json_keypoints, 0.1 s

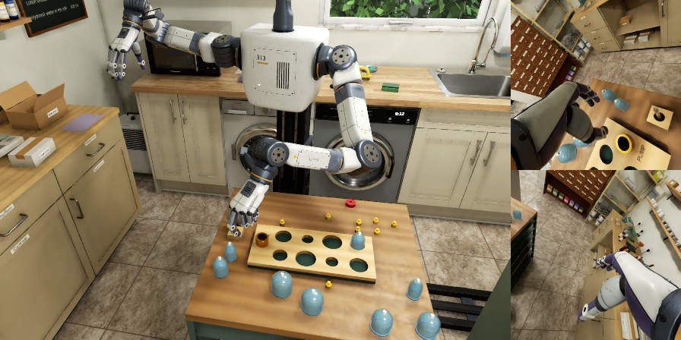R 379 -420 433, 0 0 -100, 100 0 0, 96, tips 15 -12 123, 21 106 124, 4 106 125, -13 107 122, -28 104 102. L 620 115 134, 1 5 -100, -93 37 1, 52, tips 15 -13 124, 24 -80 125, 6 -80 125, -10 -40 66, -22 -39 60. Base. Camera 1286 469 818, -75 -36 -55, -42 91 -2
{"right": {"points": [379.0, -419.7, 552.8, 320.9, -419.8, 432.8, 436.9, -419.8, 432.7], "thumb": [15.0, -12.0, 123.1], "index": [21.1, 105.7, 124.2], "middle": [4.0, 106.2, 125.3], "ring": [-12.5, 106.7, 121.6], "little": [-28.1, 104.4, 102.2]}, "left": {"points": [619.6, 109.1, 253.6, 587.1, 128.8, 134.2, 653.9, 101.8, 133.3], "thumb": [15.0, -13.1, 124.0], "index": [24.0, -80.1, 124.9], "middle": [6.0, -80.0, 125.0], "ring": [-10.2, -40.2, 66.3], "little": [-21.6, -39.2, 59.6]}, "base": [0.0, 0.0, 0.000]}

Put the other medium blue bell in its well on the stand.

{"right": {"points": [378.6, -419.7, 552.9, 320.5, -419.8, 432.9, 436.5, -419.7, 432.9], "thumb": [14.9, -11.9, 123.1]}, "left": {"points": [663.1, 89.9, 234.7, 633.3, 111.3, 114.9, 695.3, 74.1, 114.6], "thumb": [15.2, -12.8, 124.0], "index": [24.0, -79.8, 124.9], "middle": [6.0, -80.2, 125.0], "ring": [-10.3, -40.3, 65.7], "little": [-21.4, -39.0, 59.6]}, "base": [-0.1, 0.2, 0.000]}
